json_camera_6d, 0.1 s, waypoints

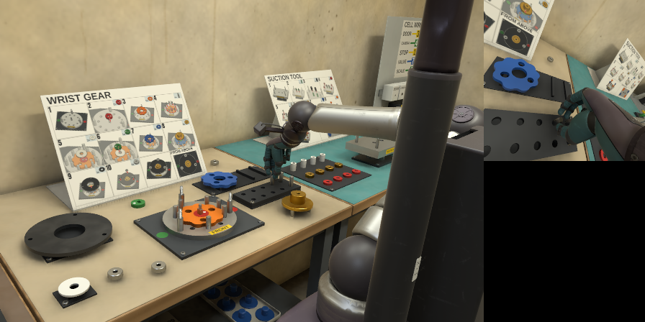R 91 35 1196, -7 92 39, -28 -40 87, 16, tips 15 31 124, 24 62 125, 6 62 125, -10 40 66, -21 39 60. Base. Camera 1338, 5 -94 -34
{"arm": {"position": [0.091, 0.035, 1.196], "rotation": [-0.957, 0.054, -0.284, -0.282, -0.397, 0.874], "gripper": 0.016, "thumb": [0.015, 0.031, 0.124], "index": [0.024, 0.062, 0.125], "middle": [0.006, 0.062, 0.125], "ring": [-0.010, 0.040, 0.066], "little": [-0.021, 0.039, 0.060]}, "base": [0.000, 0.000, 0.000]}

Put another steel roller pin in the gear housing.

{"arm": {"position": [0.091, 0.041, 1.198], "rotation": [-0.956, 0.057, -0.289, -0.287, -0.400, 0.870], "gripper": 0.016, "thumb": [0.015, 0.033, 0.124], "index": [0.024, 0.062, 0.125], "middle": [0.006, 0.062, 0.125], "ring": [-0.010, 0.040, 0.065], "little": [-0.021, 0.039, 0.060]}, "base": [0.000, 0.000, 0.000]}
